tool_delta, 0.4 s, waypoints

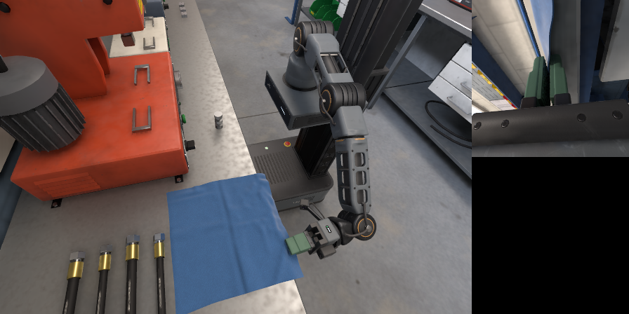R 144 578 153, -95 0 -31, 0 100 -1, 5. Camera 578, 1 80 60, 100 -1 0

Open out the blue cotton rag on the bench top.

R499498500497500502495
